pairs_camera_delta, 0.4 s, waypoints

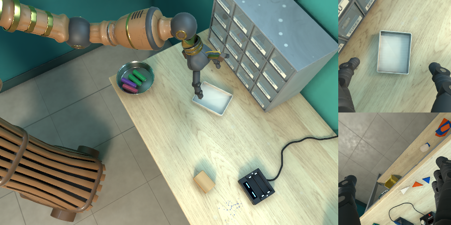R -17 425 594, 3 39 92, 26 -89 37, 126, tips 0 -75 145, 23 74 147, 0 74 147, -23 74 147. L 138 -115 926, 42 55 72, -50 80 -32, 117, tips 0 69 145, 23 -103 129, 0 -66 147, -23 -98 134. Camera 1825, -3 -39 -92

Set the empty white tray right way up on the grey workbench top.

R: position x=+0 y=-2 z=+1 rotation rx=+0.0 ry=+0.0 rz=+0.1 | L: position x=+0 y=-2 z=+1 rotation rx=+0.0 ry=+0.1 rz=+0.2 grip=+1 thumb thumb_x=+0 thumb_y=+0 thumb_z=+0 index index_x=+0 index_y=+0 index_z=+0 middle middle_x=+0 middle_y=+0 middle_z=+0 ring ring_x=+0 ring_y=-5 ring_z=-5
